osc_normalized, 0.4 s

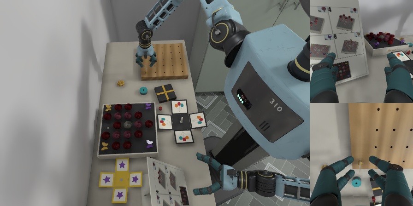R 241 -570 862, -3 -6 -100, -94 34 1, 33, tips 18 -24 131, 19 25 131, -19 25 131, -19 -24 131. L 275 63 886, 80 -54 -26, -56 -83 0, 112, tips 19 66 131, 19 -66 131, -19 -66 131, -19 66 131. Base. Camera 483 142 1642, -20 -49 -85, -92 39 -1

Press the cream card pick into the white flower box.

[0.008, -0.016, -0.048, 0.000, 0.000, 0.000, 0.41, 0.000, 0.000, 0.000, 0.000, 0.000, 0.000, 0.000, 0.000, 0.000, 0.000, 0.000, 0.000, 0.000, 0.000, 0.000, 0.000, 0.000, 0.000, -1.00, 0.000, 0.000, 0.000, 0.000, 0.000, 0.000, 0.000, 0.000, 0.000, 0.000, 0.000, 0.000, 0.000, 0.000, 0.000]
